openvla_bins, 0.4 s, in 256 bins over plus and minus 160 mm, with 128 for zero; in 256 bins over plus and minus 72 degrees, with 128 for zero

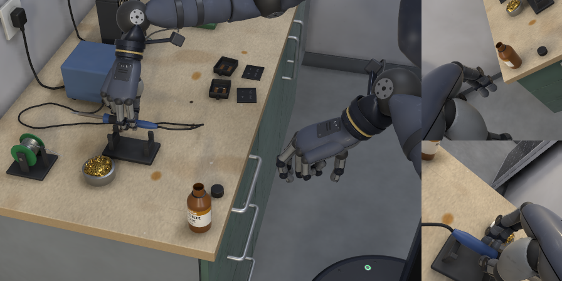R -172 -44 1306, 1 74 67, -25 65 -72, 12, tips 15 33 124, 24 60 125, 6 60 125, -10 42 56, -22 42 51. L 176 58 1030, 1 74 67, 100 6 -8, 62, tips 15 -8 125, 23 -85 126, 6 -85 126, -10 -40 66, -21 -39 60. Camera 941, -1 -74 -67

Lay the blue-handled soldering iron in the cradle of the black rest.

128 147 146 128 128 128 0 128 128 128 128 128 128 128 128 128 128 128 128 128 128 128 128 128 128 128 128 128 165 128 128 128 128 128 128 128 128 128 128 128 128 128 128 128
